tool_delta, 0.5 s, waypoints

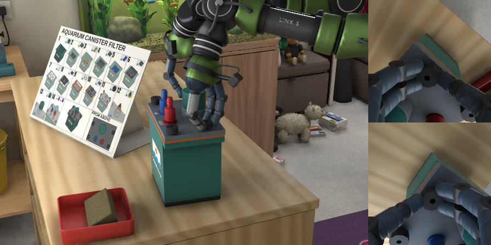R -3 465 1234, 7 99 -12, 81 -13 -58, 12, tips 0 -14 143, 12 15 145, -12 15 145. L 39 465 1060, 5 99 12, -62 13 -78, 13, tips 0 16 144, 12 -15 145, -12 -14 145. Base. Camera 672, -1 40 92, 100 2 0

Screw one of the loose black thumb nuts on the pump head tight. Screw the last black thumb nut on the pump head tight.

R502503499507487606488t500535477i500470485m500471485 L497499499504513606487t500472485i500522490m500522490 B500500500
